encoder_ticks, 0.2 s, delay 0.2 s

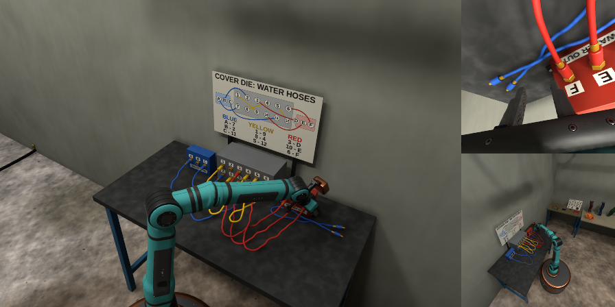R joints 56 2 100 11 46 -19, 494 -594 105, 41 -36 -84, 67 74 1, 39. Base. Camera -718 -495 1220, 80 19 -57, 22 -97 0
2689,2075,3190,2175,2567,1828,39,0,0,2048

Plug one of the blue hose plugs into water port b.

2668,2130,3128,1904,2612,2337,36,0,0,2048
